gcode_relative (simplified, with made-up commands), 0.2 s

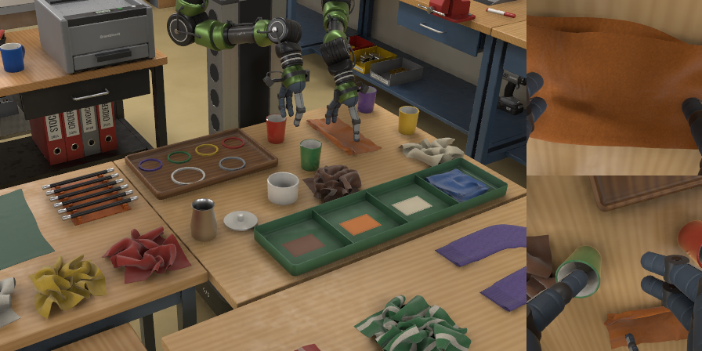R 368 -135 144, 0 0 -100, -99 16 0, 46, tips 0 -32 146, 12 31 146, -12 31 147. L 322 92 32, 0 0 -100, 100 -4 0, 120, tips 0 70 146, 12 -68 147, -12 -68 147. Base. Camera 1861 -1159 1003, -73 46 -50, 52 85 1

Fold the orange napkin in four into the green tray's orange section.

T1 G91 G1 X0.0 Y0.0 Z0.0 A0.0 B0.0 C0.0 S46.4
T2 G91 G1 X0.0 Y0.0 Z0.0 A0.0 B0.0 C0.0 S122.1
